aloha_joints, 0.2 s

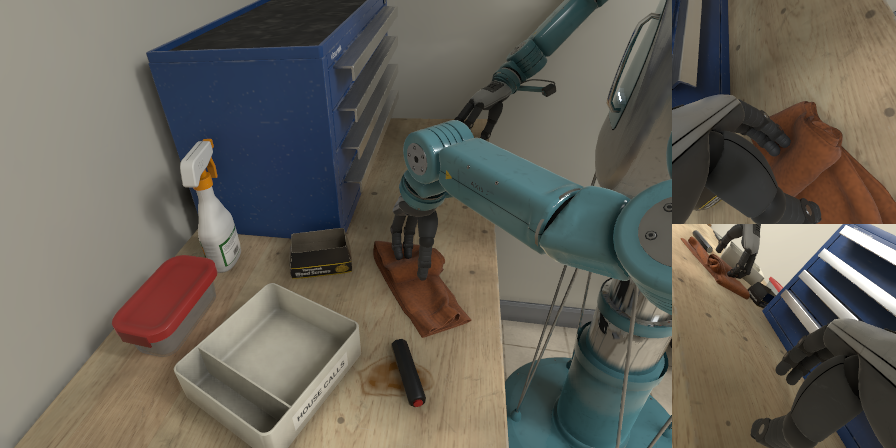R joints 65 49 -108 101 2 4 58, 405 -94 62, 15 36 -92, 36 85 39, 51, tips 15 14 124, 21 79 125, 4 79 125. L joints -6 53 -12 116 48 -67 -18, 339 340 45, -9 27 -96, -72 65 25, 63, tips 15 -8 125, 21 -86 126, 5 -86 126. Torso joints 466. Base. Camera 95 837 512, 51 -64 -57, -82 -57 -9
[-0.097, 0.921, -0.205, 2.032, 0.829, -1.168, -0.311, 0.66, 0.015, -0.008, 0.125, 0.021, -0.086, 0.126, 0.005, -0.086, 0.126, 1.138, 0.852, -1.881, 1.755, 0.028, 0.067, 1.014, 0.53, 0.015, 0.014, 0.124, 0.021, 0.079, 0.125, 0.004, 0.079, 0.125, 0.466, 0.000, 0.000, 0.000]

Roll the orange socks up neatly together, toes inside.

[-0.089, 0.913, -0.214, 2.016, 0.832, -1.165, -0.318, 0.65, 0.015, -0.008, 0.125, 0.021, -0.086, 0.125, 0.005, -0.085, 0.126, 1.138, 0.852, -1.881, 1.754, 0.028, 0.068, 1.014, 0.53, 0.015, 0.013, 0.124, 0.021, 0.079, 0.126, 0.004, 0.080, 0.126, 0.466, 0.000, 0.000, 0.000]
